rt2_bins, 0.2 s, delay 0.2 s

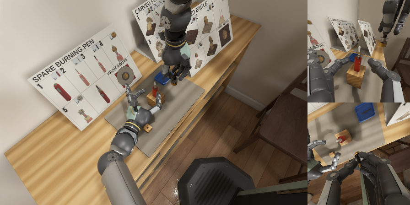R 493 -64 241, -2 -7 -100, -32 -95 7, 7, tips 0 -12 145, 23 9 147, 0 13 148, -23 9 147. L 545 24 160, 32 -94 -9, -95 -32 1, 45, tips 0 32 145, 23 -101 131, 0 -31 146, -23 -103 129. Base. Camera 266 284 717, 37 -37 -85, -75 -66 -5

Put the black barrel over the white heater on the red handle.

0 137 133 131 128 128 155 255 128 128 128 128 128 128 128 128 128 128 128 128 128 128 128 128 128 128 164 128 128 128 128 128 128 128 128 128 128 128 128 128 128 128
